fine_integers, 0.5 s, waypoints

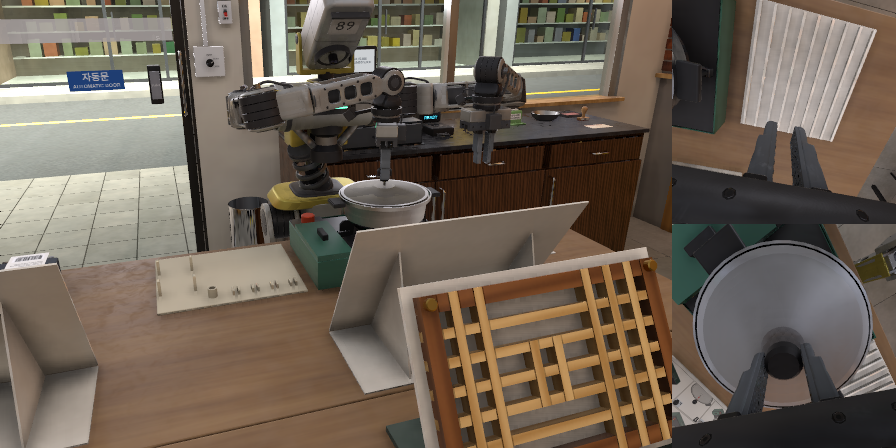R 328 53 211, 0 0 -100, -94 35 0, 34. L 341 306 226, 0 0 -100, 1 100 0, 16. Base. Camera 1477 -443 564, -89 29 -36, 31 95 -1
32808,5349,21069,17853,-25800,-31,3427,34120,30600,22561,176,31378,-5,1584,0,0,0

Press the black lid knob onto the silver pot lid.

32903,5269,20741,17827,-25915,88,5,34122,30600,22562,177,31378,-5,1584,-27,0,0
